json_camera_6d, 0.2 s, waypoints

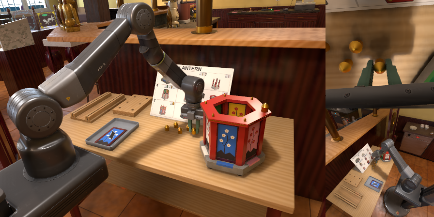R 148 101 1090, 7 90 44, 89 14 -43, 23. Base. Camera 610, -7 -90 -44
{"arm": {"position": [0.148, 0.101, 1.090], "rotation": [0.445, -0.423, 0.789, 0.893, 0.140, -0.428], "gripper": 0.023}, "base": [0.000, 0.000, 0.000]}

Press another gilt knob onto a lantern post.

{"arm": {"position": [0.145, 0.061, 1.069], "rotation": [0.445, -0.420, 0.791, 0.893, 0.142, -0.428], "gripper": 0.000}, "base": [0.000, 0.000, 0.000]}
